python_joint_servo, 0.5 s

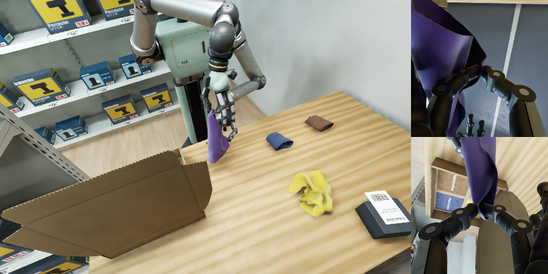R joints 141 -9 -138 72 -74 53 125, 594 -77 373, 11 -28 -95, 90 43 -2, 0, tips 0 -10 143, 23 78 145, 0 5 145, -23 77 145. L joints 24 26 -68 118 43 -38 -76, 584 -19 175, 93 -36 -12, 36 93 0, 0, tips 0 9 146, 23 -89 140, 0 -4 148, -23 -78 145. Torso joints 735. Base. Camera 1082 -229 805, -65 15 -74, 35 93 -12
right.servo_j([2.465, -0.160, -2.413, 1.263, -1.294, 0.920, 2.189])
right.gripper.move(0.000)
right.move_thumb(0.000, -0.010, 0.143)
right.move_index(0.023, 0.078, 0.145)
right.move_middle(0.000, 0.005, 0.145)
right.move_ring(-0.023, 0.077, 0.145)
left.servo_j([0.412, 0.457, -1.183, 2.062, 0.756, -0.664, -1.319])
left.gripper.move(0.000)
left.move_thumb(0.000, 0.009, 0.146)
left.move_index(0.023, -0.089, 0.140)
left.move_middle(0.000, -0.004, 0.148)
left.move_ring(-0.023, -0.078, 0.145)
torso.move(0.735)
base.move(0.000, 0.000, 0.000)

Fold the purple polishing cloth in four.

right.servo_j([2.479, -0.072, -2.350, 1.377, -1.228, 0.858, 2.129])
right.move_thumb(0.000, -0.003, 0.140)
right.move_middle(0.000, -0.006, 0.139)
left.servo_j([0.516, 0.742, -1.093, 2.217, 0.165, -0.701, -0.802])
left.move_thumb(0.000, -0.004, 0.140)
left.move_middle(0.000, 0.016, 0.138)
